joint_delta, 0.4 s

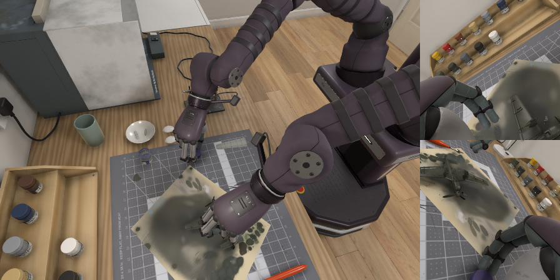R joints -12 59 12 67 -13 29 -28, 750 50 24, 2 3 -100, 64 77 3, 27, tips 15 20 139, 24 62 140, 6 63 140, -9 33 63, -22 32 57. L joints -3 34 -7 95 -57 21 50, 730 296 94, 0 2 -100, -99 -16 0, 50, tips 15 -10 140, 23 -75 140, 6 -75 141, -9 -32 70, -22 -32 63. Torso joints 405. Camera 827 453 634, -17 -57 -80, -97 26 2

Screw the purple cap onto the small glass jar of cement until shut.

R488399499560514540514485t501509498i499494498m500495498r500502495l500502495 L606542673400655504426506t500503500i500497500m500497500r500500500l500500500
